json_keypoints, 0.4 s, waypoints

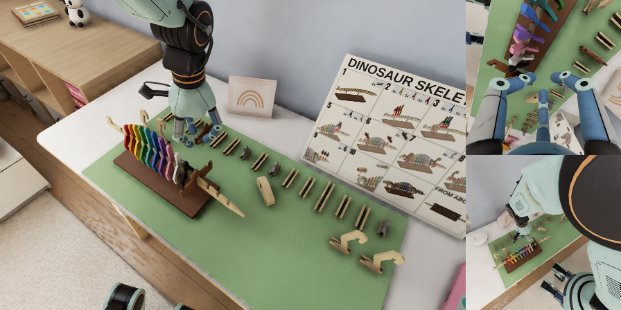R 433 -56 168, -2 2 -100, 95 -30 -2, 29, tips 0 -23 147, 19 11 147, -19 11 146. Base. Camera 69 -253 600, 60 18 -78, 29 -96 0
{"arm": {"points": [435.0, -57.8, 287.8, 409.9, -48.3, 168.3, 456.3, -63.0, 167.3], "thumb": [0.0, -22.5, 146.7], "index": [19.3, 11.2, 146.6], "middle": [-19.4, 10.9, 146.5]}, "base": [0.0, 0.0, 0.000]}

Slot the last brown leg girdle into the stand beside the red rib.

{"arm": {"points": [564.2, -18.2, 223.0, 541.2, -9.7, 103.0, 587.3, -24.8, 102.9], "thumb": [0.0, -22.1, 146.7], "index": [18.9, 10.8, 146.7], "middle": [-19.0, 11.2, 146.5]}, "base": [0.0, -0.1, 0.000]}
